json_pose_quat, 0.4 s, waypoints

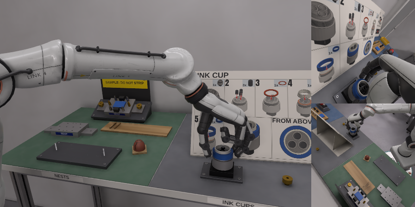R 625 -265 959, -2 -1 -100, 70 -72 0, 64, tips 21 24 177, 34 109 178, 9 109 178, -14 58 89, -30 56 81. Camera -6 -560 1350, 72 62 -33, 64 -77 -6
{"arm": {"position": [0.625, -0.265, 0.959], "rotation": [0.002, 0.926, 0.376, -0.010], "gripper": 0.064, "thumb": [0.021, 0.024, 0.177], "index": [0.034, 0.109, 0.178], "middle": [0.009, 0.109, 0.178], "ring": [-0.014, 0.058, 0.089], "little": [-0.030, 0.056, 0.081]}}

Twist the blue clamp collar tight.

{"arm": {"position": [0.624, -0.266, 0.961], "rotation": [0.003, 0.835, 0.550, -0.001], "ring": [-0.014, 0.057, 0.093], "little": [-0.030, 0.056, 0.085]}}
